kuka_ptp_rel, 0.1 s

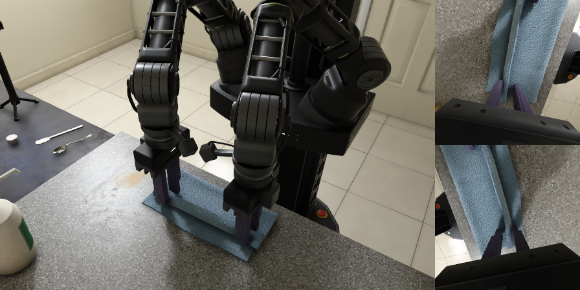R joints -20 48 2 71 -21 71 -60, 582 -21 938, -2 0 -100, 100 0 -2, 26. L joints 129 -63 104 84 42 73 -113, 573 166 937, -2 0 -100, -100 0 2, 26. Torso joints 537. Camera 976 359 1496, -65 -43 -62, -55 83 1

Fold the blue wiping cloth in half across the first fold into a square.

R: PTP_REL {A1 0.00, A2 -0.14, A3 -0.02, A4 0.21, A5 -0.06, A6 -0.29, A7 0.03}
L: PTP_REL {A1 -0.13, A2 0.03, A3 -0.05, A4 0.16, A5 0.04, A6 -0.26, A7 -0.03}
L: GRIP(27.1)
